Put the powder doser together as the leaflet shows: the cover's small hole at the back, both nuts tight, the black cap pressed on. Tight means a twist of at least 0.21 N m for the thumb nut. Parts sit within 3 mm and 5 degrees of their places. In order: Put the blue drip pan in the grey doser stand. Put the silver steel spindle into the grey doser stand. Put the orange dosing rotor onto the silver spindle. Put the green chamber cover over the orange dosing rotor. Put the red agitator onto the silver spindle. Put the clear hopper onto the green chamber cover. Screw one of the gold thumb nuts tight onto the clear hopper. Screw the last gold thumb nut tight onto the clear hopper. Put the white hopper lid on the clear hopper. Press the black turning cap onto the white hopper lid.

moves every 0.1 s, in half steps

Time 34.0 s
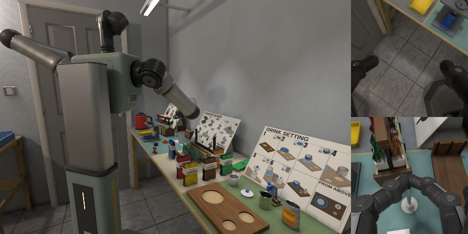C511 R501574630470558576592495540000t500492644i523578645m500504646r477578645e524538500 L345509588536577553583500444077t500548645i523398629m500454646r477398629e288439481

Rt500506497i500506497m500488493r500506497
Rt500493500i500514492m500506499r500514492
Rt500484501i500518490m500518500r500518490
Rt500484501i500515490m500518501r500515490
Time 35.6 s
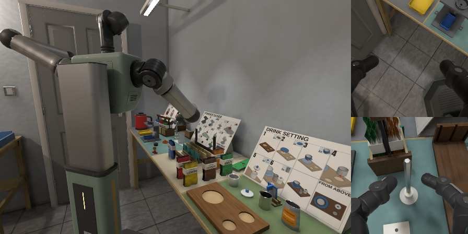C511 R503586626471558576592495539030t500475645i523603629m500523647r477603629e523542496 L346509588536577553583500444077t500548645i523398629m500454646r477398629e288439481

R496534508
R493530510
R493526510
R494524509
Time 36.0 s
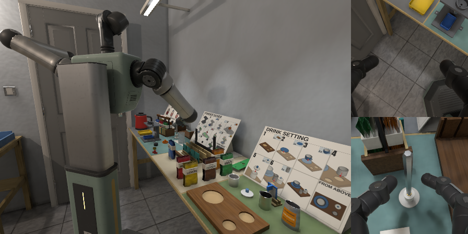C511 R502593629471559576592495539030t500475645i523603629m500523647r477603629e520543498 L345509588536577553583500444077t500548645i523398629m500454646r477398629e288439481

R496514505
hold
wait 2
Rt500501500m500498500
Rt500504500m500495500
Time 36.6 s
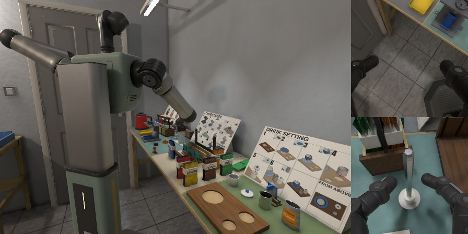C511 R501594630471558576592495539030t500475645i523603629m500523647r477603629e519543499 L345509588536577553583500444077t500548645i523398629m500454646r477398629e288439481

Rm500495500
Rt500504500m500495500
Rt500504500m500495500
Rt500504500m500495500
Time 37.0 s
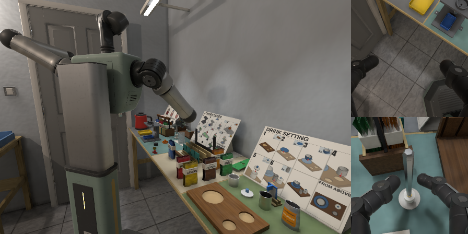C511 R501594630471559576592495539020t500479645i523603629m500517647r477603629e519543499 L345509588536577553583500444077t500548645i523398629m500454646r477398629e288439481

Rt500504500m500495500
Rt500504500m500495500
Rt500504500m500495500
Rt500504501m500494500
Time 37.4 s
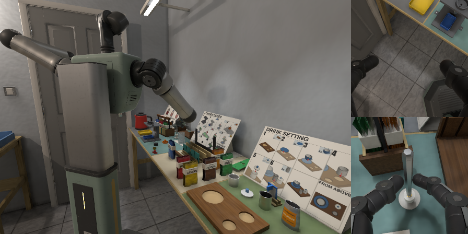C511 R501594630471559576592495539010t500484645i523603629m500511647r477603629e519543499 L345509588536577553583500444077t500548645i523398629m500454646r477398629e288439481

Rt500504501m500494500
Rt500502499m500496498
Rt500507496i500498502m500488493r500498502
Rt500512494i500494505m500480489r500494505
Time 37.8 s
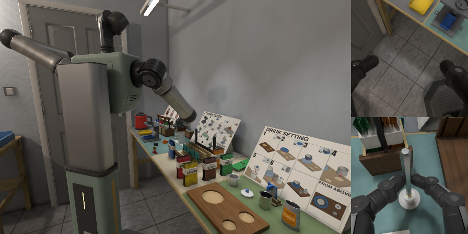C511 R501594630471559576592495539005t500486645i523603629m500508647r477603629e519543499 L345509588536577553583500444077t500548645i523398629m500454646r477398629e288439481

Rt500514493i500492506m500479488r500492506
Ri500493505m500479489r500493505
R500494497i500494505r500494505
R500482497t500512495i500493504r500493504
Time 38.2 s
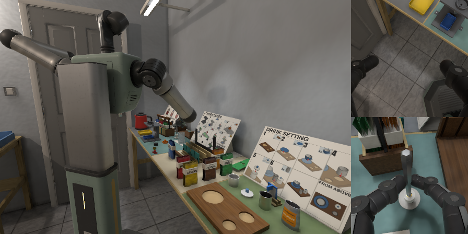C511 R501594630471559576592495539002t500487644i523594636m500507646r477594636e519543499 L345509588536577553583500444077t500548645i523398629m500454646r477398629e288439481

R500470497i500493504r500493504
R502464499i500493504r500493504
R502460499i500493504r500493504
R500448497e515482504
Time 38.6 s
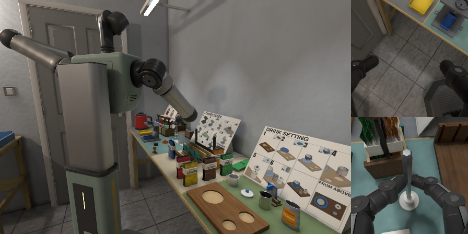C511 R501587630471559576592495539002t500487644i523586641m500507646r477585641e520542499 L345509588536577553583500444077t500548645i523398629m500454646r477398629e288439481

R500436497i500493504r500493504
R500440497
R500452497
R500470497
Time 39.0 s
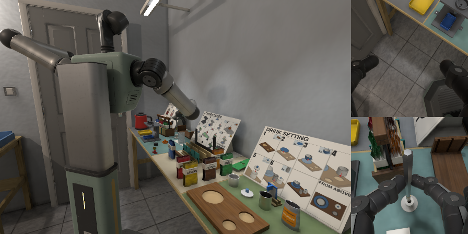C511 R501576630471558576592495539002t500487644i523579645m500507646r477579645e523539499 L345509588536577553583500444077t500548645i523398629m500454646r477398629e288439481

hold
hold
hold
R481482494
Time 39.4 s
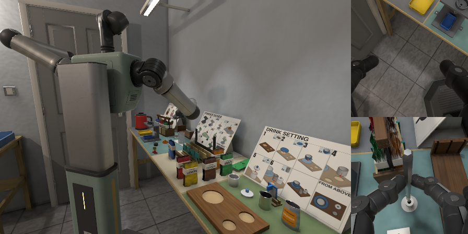C511 R501574630471558576592495539002t500487644i523579645m500507646r477579645e524538499 L345509588536577553583500444077t500548645i523398629m500454646r477398629e288439481

R457462492
R430444489
R411434487
R402432485499500498500
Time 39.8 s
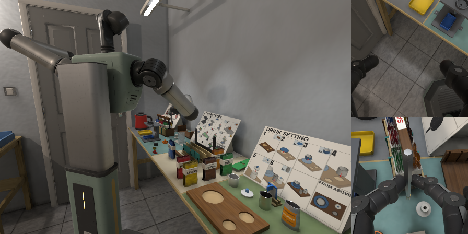C511 R490565628471558576592495539002t500487644i523579645m500507646r477579645e521540500 L346509588536577553583500444077t500548645i523398629m500454646r477398629e288439481

R401432486e477494532
R396434487e472490536
R395440486
R392454485
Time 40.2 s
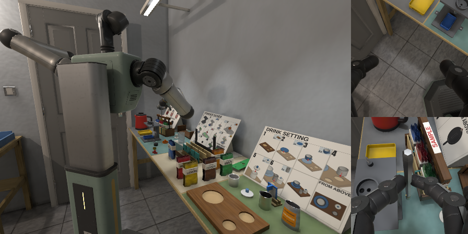C511 R465549625472559576592495539002t500487644i523579645m500507646r477579645e515539507 L345509588536577553583500444077t500548645i523398629m500454646r477398629e288439481

R387470484500498497500
R395492486
R413512487e462510513
R450528490e483512500
